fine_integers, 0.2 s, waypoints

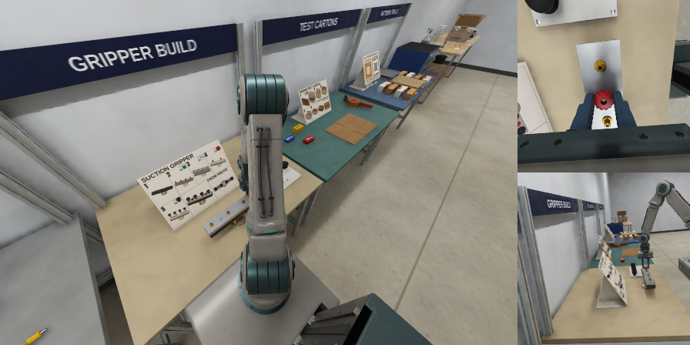R 385 -212 125, 0 0 -100, -100 3 0, 27. Base. Camera -17 96 826, 51 -46 -73, -67 -74 0
38487,-21207,12453,21873,-22518,13,2667,0,0,0

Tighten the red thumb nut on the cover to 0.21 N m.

38475,-21208,12469,15729,-27167,6,0,-4,-2,-4
